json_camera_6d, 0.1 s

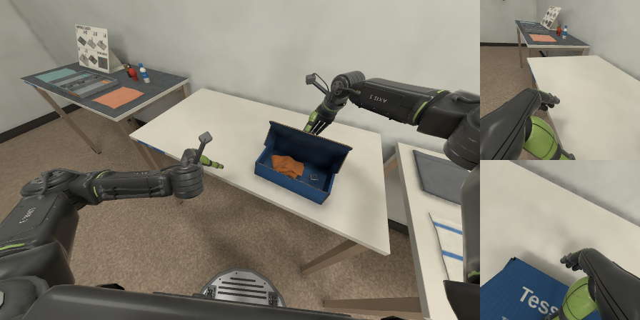R 258 -104 642, -41 76 50, 44 -31 84, 96, tips 15 -7 123, 21 106 124, 4 106 125, -12 107 122, -28 105 102. L -115 -3 573, 41 4 91, 81 43 -39, 96, tips 15 12 123, 21 -105 124, 4 -106 126, -13 -107 122, -28 -104 102. Base. Head 5 48. Camera 1354, 0 -67 -75
{"right": {"position": [0.258, -0.104, 0.642], "rotation": [-0.797, -0.567, 0.210, 0.442, -0.309, 0.842], "gripper": 0.096, "thumb": [0.015, -0.007, 0.123], "index": [0.021, 0.106, 0.124], "middle": [0.004, 0.106, 0.125], "ring": [-0.012, 0.107, 0.122], "little": [-0.028, 0.105, 0.102]}, "left": {"position": [-0.115, -0.003, 0.573], "rotation": [0.407, -0.902, -0.143, 0.815, 0.429, -0.391], "gripper": 0.096, "thumb": [0.015, 0.012, 0.123], "index": [0.021, -0.105, 0.124], "middle": [0.004, -0.106, 0.126], "ring": [-0.013, -0.107, 0.122], "little": [-0.028, -0.104, 0.102]}, "base": [0.000, 0.000, 0.000], "head": [0.088, 0.839]}

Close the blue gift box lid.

{"right": {"position": [0.270, -0.103, 0.643], "rotation": [-0.786, -0.578, 0.220, 0.456, -0.302, 0.837], "gripper": 0.096, "thumb": [0.016, -0.007, 0.123], "index": [0.020, 0.106, 0.124], "middle": [0.004, 0.106, 0.125], "ring": [-0.012, 0.107, 0.122], "little": [-0.028, 0.105, 0.102]}, "left": {"position": [-0.115, -0.003, 0.573], "rotation": [0.406, -0.903, -0.143, 0.815, 0.429, -0.391], "gripper": 0.096, "thumb": [0.015, 0.012, 0.123], "index": [0.021, -0.105, 0.124], "middle": [0.004, -0.106, 0.125], "ring": [-0.013, -0.107, 0.122], "little": [-0.029, -0.104, 0.102]}, "base": [-0.004, 0.000, 0.017], "head": [0.089, 0.839]}
